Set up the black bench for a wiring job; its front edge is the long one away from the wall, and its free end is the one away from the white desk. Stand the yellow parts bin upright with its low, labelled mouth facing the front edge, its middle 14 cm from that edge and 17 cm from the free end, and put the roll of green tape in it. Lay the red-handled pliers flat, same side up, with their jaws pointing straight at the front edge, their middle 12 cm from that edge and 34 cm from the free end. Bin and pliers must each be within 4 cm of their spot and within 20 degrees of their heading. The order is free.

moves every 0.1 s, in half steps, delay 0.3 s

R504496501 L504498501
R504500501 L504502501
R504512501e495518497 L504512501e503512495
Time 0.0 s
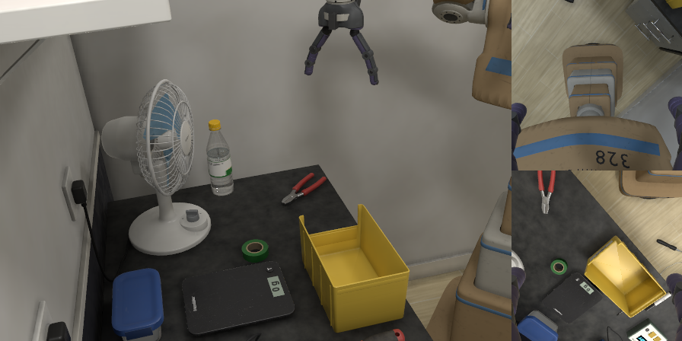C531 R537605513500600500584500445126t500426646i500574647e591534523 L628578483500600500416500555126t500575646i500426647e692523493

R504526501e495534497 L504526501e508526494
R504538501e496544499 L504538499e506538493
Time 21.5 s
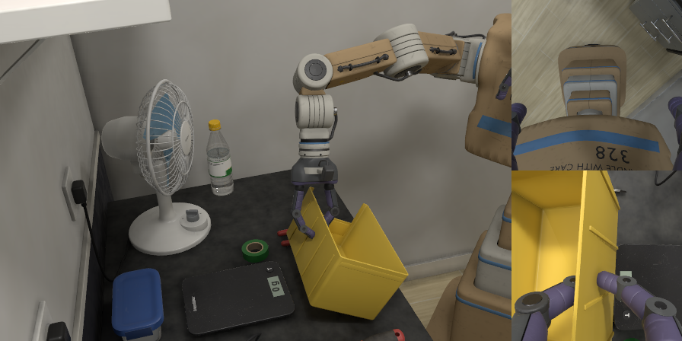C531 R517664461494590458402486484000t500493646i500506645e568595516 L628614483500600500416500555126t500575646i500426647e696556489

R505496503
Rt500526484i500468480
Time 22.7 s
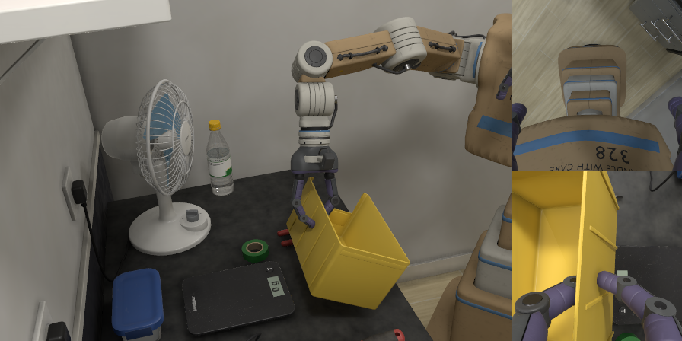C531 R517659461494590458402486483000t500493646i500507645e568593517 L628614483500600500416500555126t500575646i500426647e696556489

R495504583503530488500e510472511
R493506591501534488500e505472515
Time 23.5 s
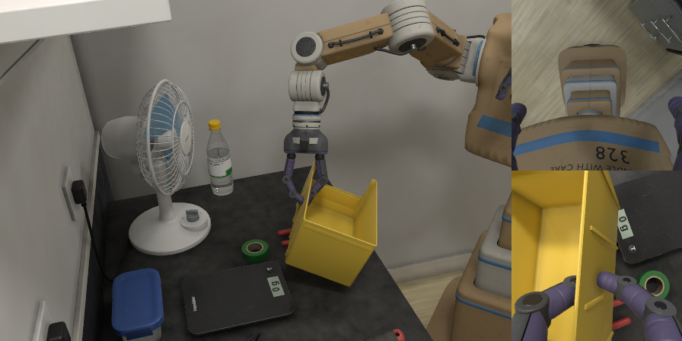C531 R514663489491591460402499520000t500493646i500507645e572583520 L628614483500600500416500555126t500575646i500426647e696556489

R490506594494536488500e472482551
R491506592494534488500e471482555
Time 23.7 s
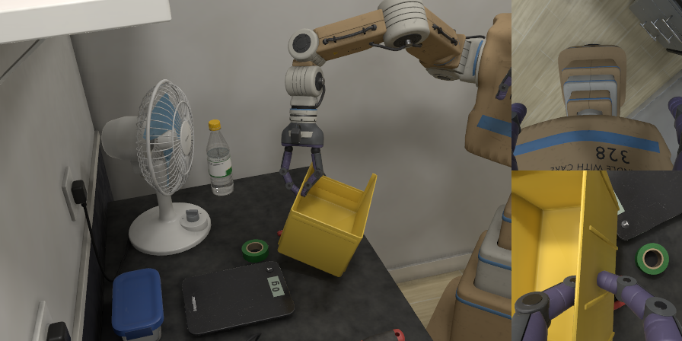C531 R512664499489591460406503533000t500493646i500507645e570582523 L628614483500600500416500555126t500575646i500426647e696556489

R493506591494534488500e469490552
R491506590492536490500e469496552
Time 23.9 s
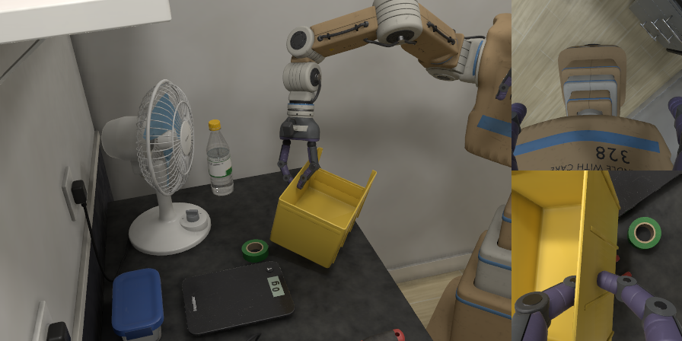C531 R511665507488591460410507543000t500493646i500507645e568580526 L628614483500600500416500555126t500575646i500426647e696556489

R491508590492536492500i500470482e469500554
R493508593492536492500e467502560
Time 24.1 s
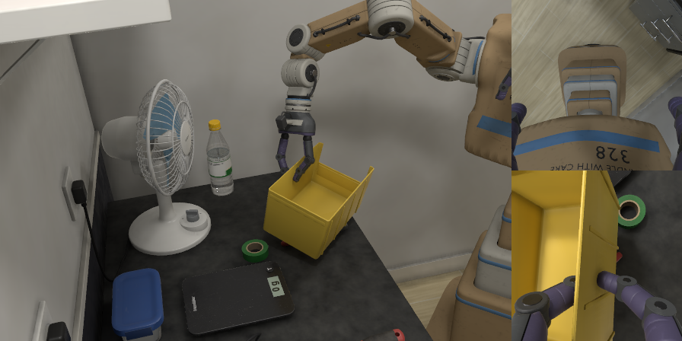C531 R510667519486590460419513557000t500493646i500507645e565578532 L628614483500600500416500555126t500575646i500426647e696556489

R493506593490536491500
R491508590489534493500
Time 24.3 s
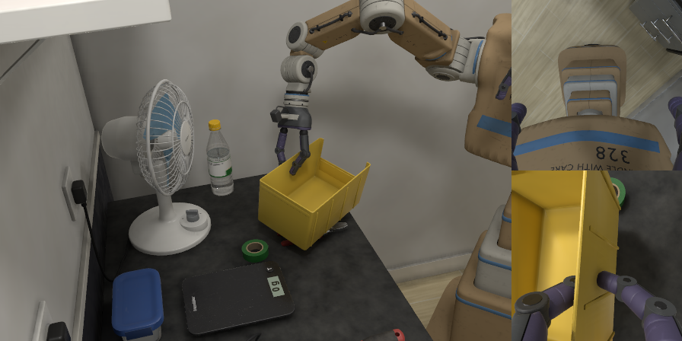C531 R508668529484590459428517567000t500493646i500507645e562577538 L628614483500600500416500555126t500575646i500426647e696556489

R491512592489536493500
R493522585489534495500
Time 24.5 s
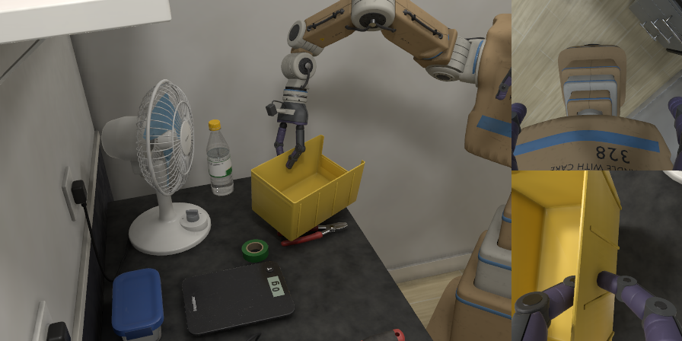C531 R507669539481589459438522576000t500493646i500507646e559577544 L628613483500600500416500555126t500575646i500426647e696556489

R495532575490528498500t500527482
R498542551494520499500
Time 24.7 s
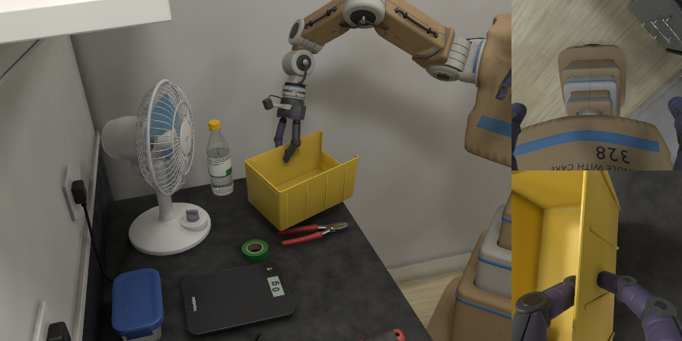C531 R506671550477588458449526582000t500493646i500507646e556578551 L628614483500600500416500555126t500575646i500426647e696556489

R500546525496510499500
R502536509498504500500
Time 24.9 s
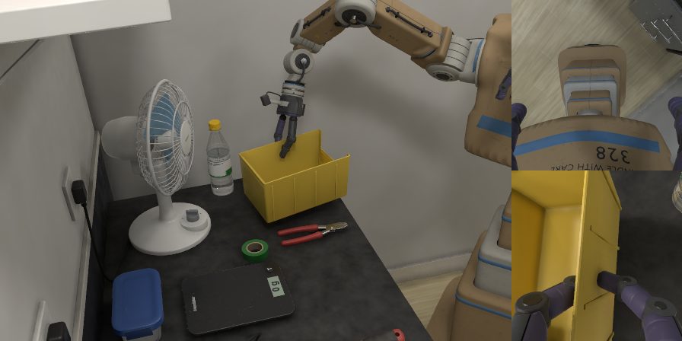C531 R505673559474587458461530587000t500493646i500507646e553579558 L628613483500600500416500555126t500575646i500426647e696556489

R503522503
R504506501
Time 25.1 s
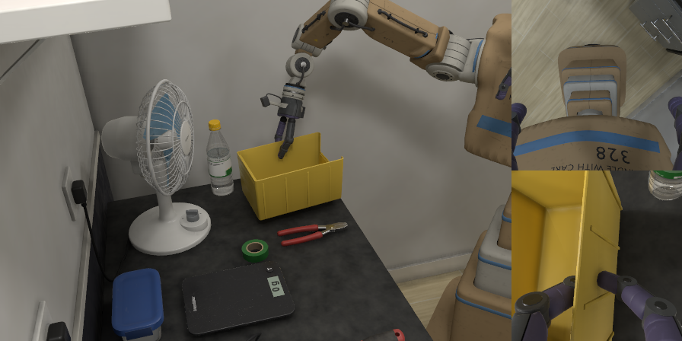C531 R504679565471586458468533589000t500493646i500507646e550583563 L628613483500600500416500555126t500575646i500426647e696556489

R504498501
hold
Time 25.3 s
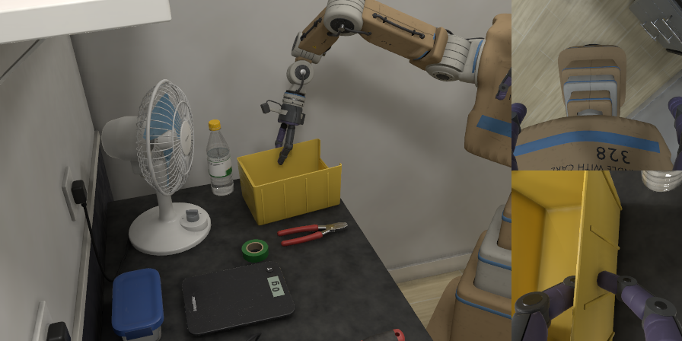C531 R504684566470586458470533589000t500493646i500507646e548586565 L628614483500600500416500555126t500575646i500426647e696556489

hold
R502496500i500471483
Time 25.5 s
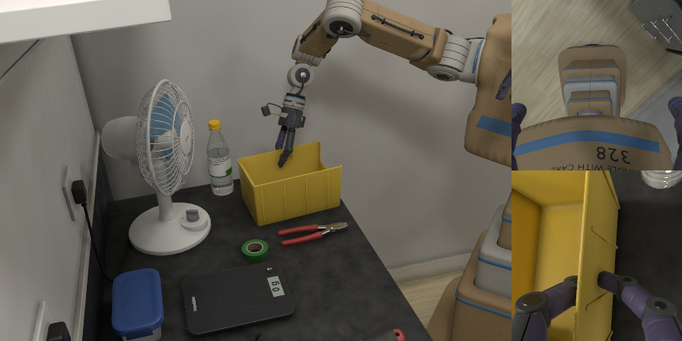C531 R504685566470586458470533589000t500493646i500507645e548587565 L628614483500600500416500555126t500575646i500426647e696556489

hold
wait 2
Rt500517490i500481491
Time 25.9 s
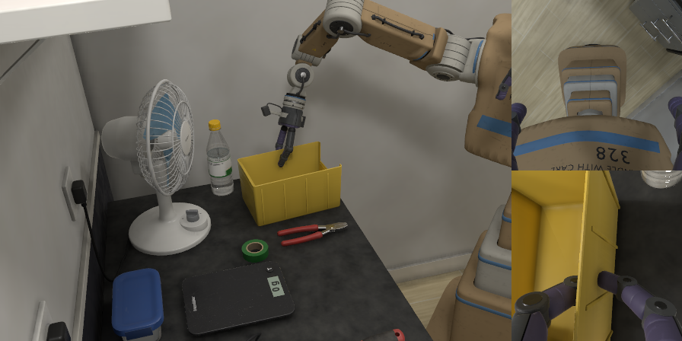C531 R504685566470586458470533589000t500493646i500507646e548587565 L628614483500600500416500555126t500575646i500426647e696556489

Rt500503499i500496499
Rt500498500i500502500
Rt500497500i500504500
Rt500492499i500508500
Rt500482499i500518500
Rt500486500i500514501
Rt500492500i500509501
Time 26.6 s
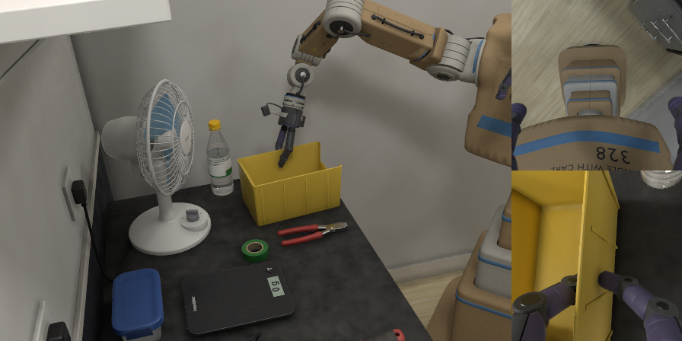C531 R504685566470586458470533589002t500490647i500509646e548587565 L628614483500600500416500555126t500575646i500426647e696556489

Rt500499500
hold
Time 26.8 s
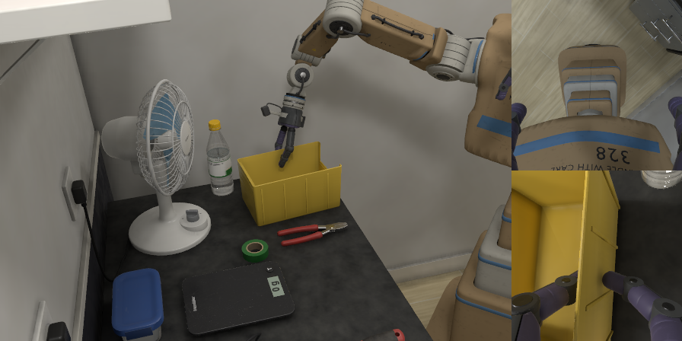C531 R504685566470586458470533589016t500483646i500516646e548587565 L628614483500600500416500555126t500575646i500426647e696556489

hold
hold
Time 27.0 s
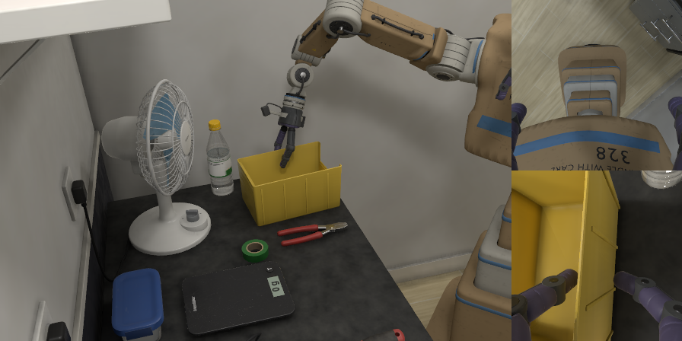C531 R504685566470586458470534589032t500475646i500524646e548587565 L628614483500600500416500555126t500575646i500426647e696556489

hold
hold
R500496500
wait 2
R504474499t500496500i500504500
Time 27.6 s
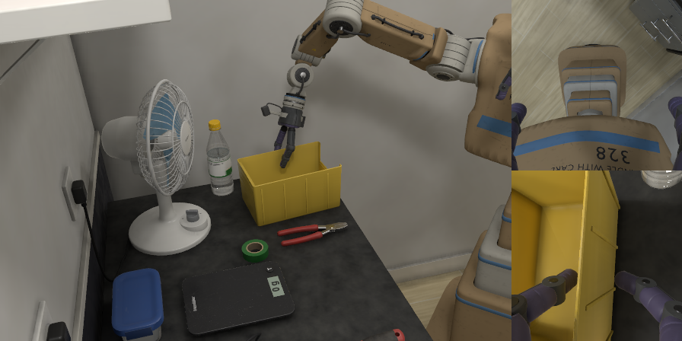C531 R504685566470586458470534589033t500475646i500524647e548587565 L628614483500600500416500555126t500575646i500426647e696556489

R503446497t500484500i500515500
R501416486501496502500t500478500i500522500
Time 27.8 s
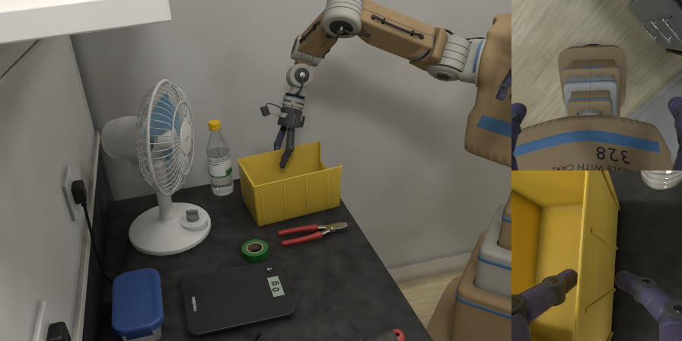C531 R503685566470586458470534589033t500475646i500524647e548587565 L628614483500600500416500555126t500575646i500426647e696556489

R497402470503492503500t500482500i500519500
R487418440509484506500
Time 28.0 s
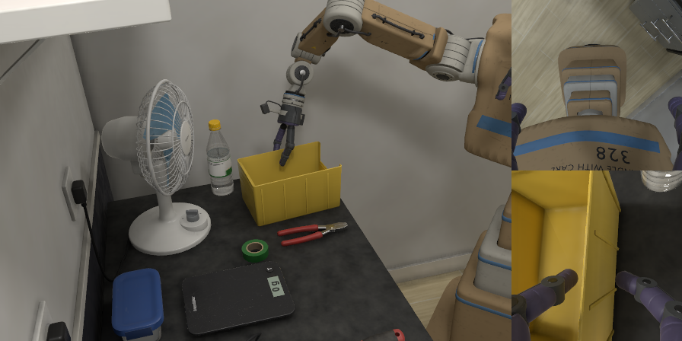C531 R503681566470586458470534589037t500473646i500526647e548586565 L628614483500600500416500555126t500575646i500426647e696556489

R478444411513476507500
R472470391514470509500
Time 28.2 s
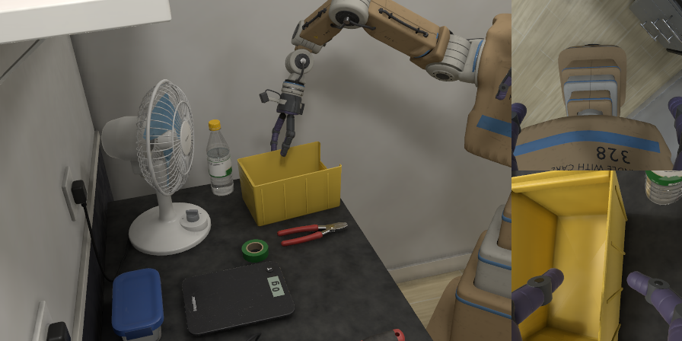C531 R503672564470586458468532589066t500458646i500540647e552581562 L628613483500600500416500555126t500575646i500426647e696556489

R473492389514468509500e513514437
R472500384516468510500e507522442
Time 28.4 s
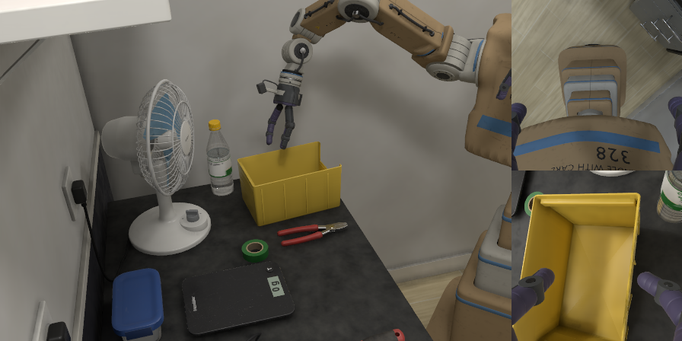C531 R501664556471587459461528588078t500452646i500547647e556576557 L628613483500600500416500555126t500575646i500426647e696556489

R473500387514468509500e504528448
R474500385514468509500e498534456
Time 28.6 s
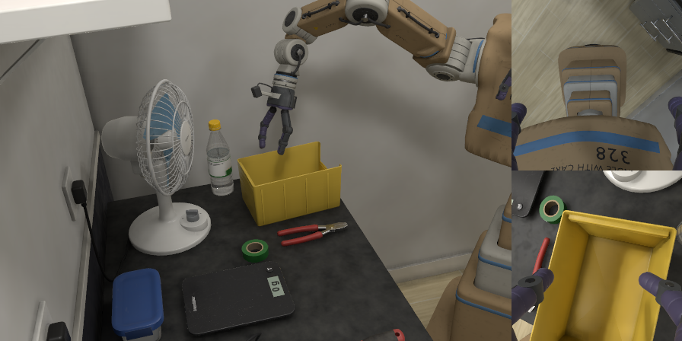C531 R499662547473588461453523585079t500452646i500547647e558576549 L628614483500600500416500555126t500575646i500426647e696556489

R473504387512468509500
R474518391512468509500
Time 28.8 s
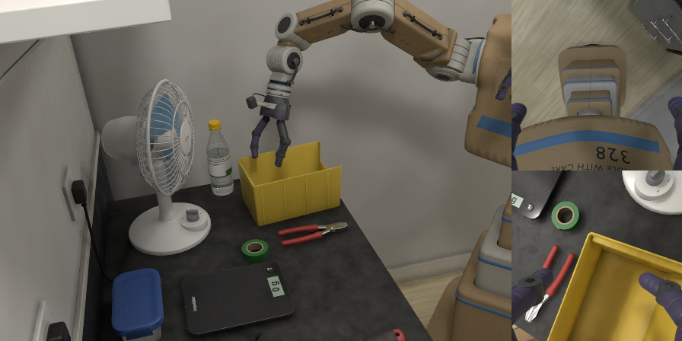C531 R495663535475589463442517580079t500452646i500547647e559578542 L628614483500600500416500555126t500575646i500426647e696556489

R474536399510472509500
R481568424506478508500
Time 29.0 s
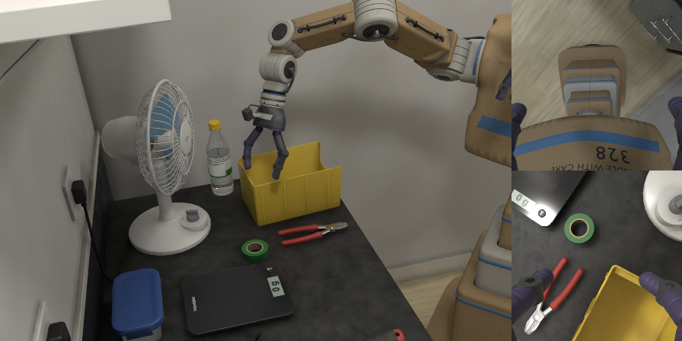C531 R491663519477591466430509571079t500452646i500547647e559581537 L628614483500600500416500555126t500575646i500426647e696556489

R487594452505486505500
R495598478501492504500
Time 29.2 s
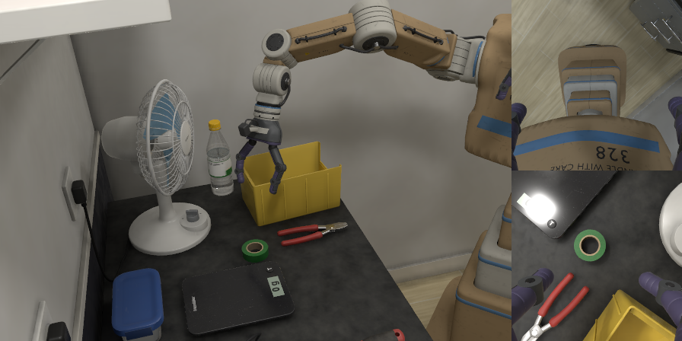C531 R488666507479592468422504562079t500452646i500547647e558587534 L628614483500600500416500555126t500575646i500426647e696556489

R499584496
R501564502
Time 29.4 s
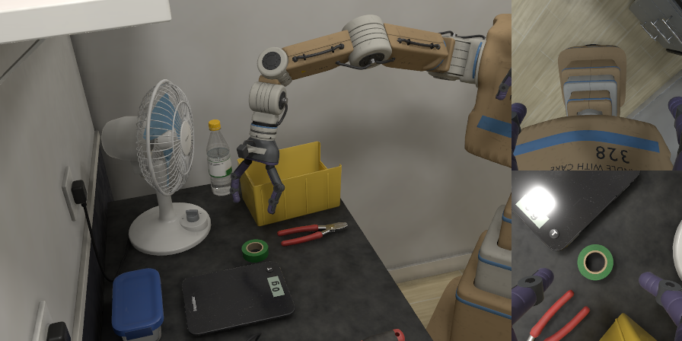C531 R486675499479593469417500556079t500452646i500547647e554595532 L628614483500600500416500555126t500575646i500426647e696556489

R503542505
R503518503
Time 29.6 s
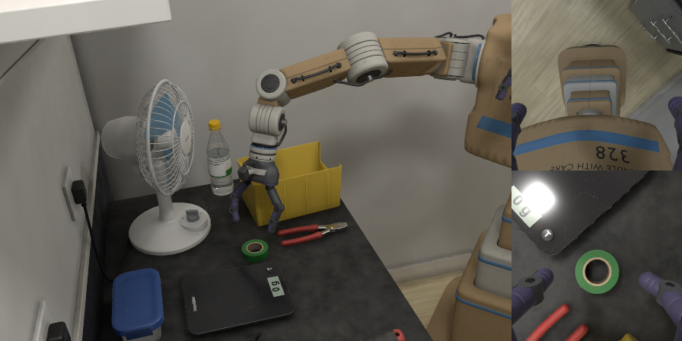C531 R485683497480593469416500555079t500452646i500547647e552603530 L628614483500600500416500555126t500575646i500426647e696556489

R503504503
hold
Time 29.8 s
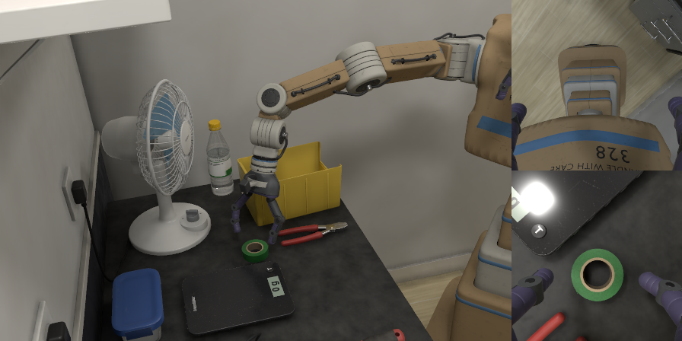C531 R485692497479593469416499555079t500452646i500547647e551608530 L628614483500600500416500555126t500575646i500426647e696556489

hold
hold
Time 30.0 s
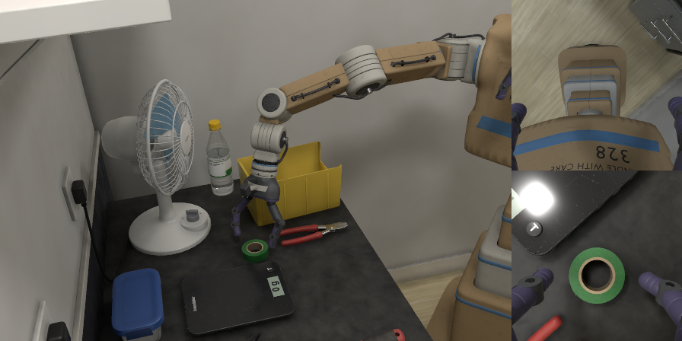C531 R485694497479593469416499555079t500452646i500547647e551610529 L628613483500600500416500555126t500575646i500426647e696556489

R504516501500502498500
R504536501e488550506
R501540502e488548507
